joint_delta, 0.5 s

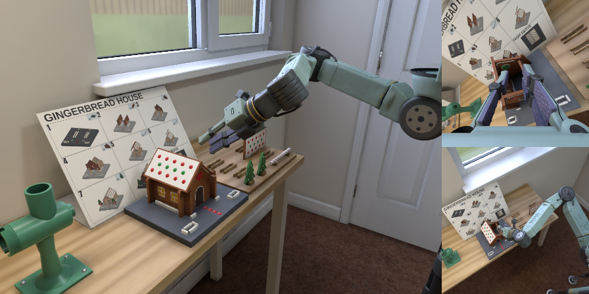R joints 14 104 -84 125 -126 95 144, 655 343 178, 76 18 -62, -28 -78 -56, 26. Torso joints 616. Base. Camera 154 910 475, 59 -72 -38, -77 -63 0

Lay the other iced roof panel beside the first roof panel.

R473528454423616620563500 B500500500
